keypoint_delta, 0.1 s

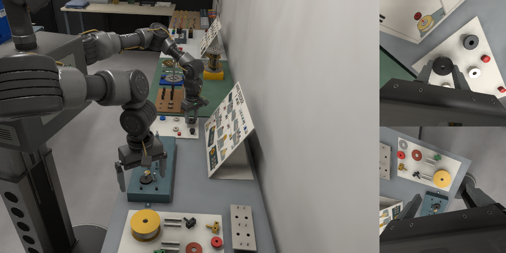R -109 583 613, 0 100 0, -86 0 -51, 110. L 41 811 1316, 0 100 0, -78 0 -63, 47. Camera 1705, 2 54 84, 100 -4 0

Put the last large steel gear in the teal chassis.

R500500500 L500462499503501502495501496
